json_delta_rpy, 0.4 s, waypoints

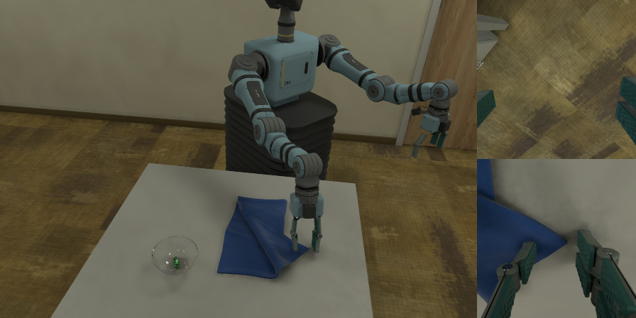R 591 -392 26, 24 -14 -96, 55 83 2, 44. L 553 212 92, 0 0 -100, 0 100 0, 120. Camera 1121 -1004 834, -68 48 -55, 58 81 0

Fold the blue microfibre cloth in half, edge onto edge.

{"right": {"position": {"x": 0.7, "y": -1.1, "z": -3.1}}, "left": {"position": {"x": -0.1, "y": -0.1, "z": -0.1}}}
